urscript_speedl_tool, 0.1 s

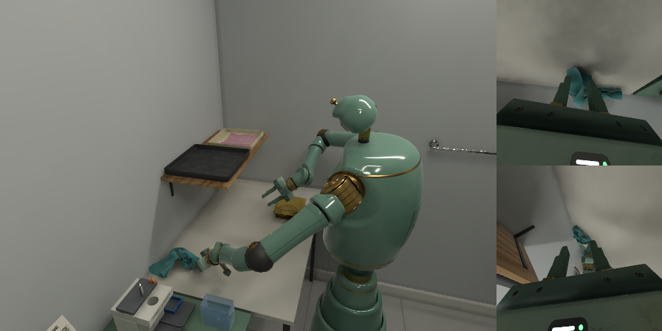R 65 793 1264, -84 54 -9, 54 82 -17, 40. L -240 969 1033, -52 71 48, -68 0 -73, 31. Base. Camera 1010, -1 43 90, 100 3 0

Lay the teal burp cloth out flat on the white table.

speedl(in_tool([0.000, 0.000, 0.000, 0.00, 0.00, 0.00]), a=5) # right
rq_move(163) # right
speedl(in_tool([0.004, -0.002, 0.021, 0.00, 0.00, 0.00]), a=5) # left
rq_move(184) # left
set_base([0.000, 0.000, 0.00])
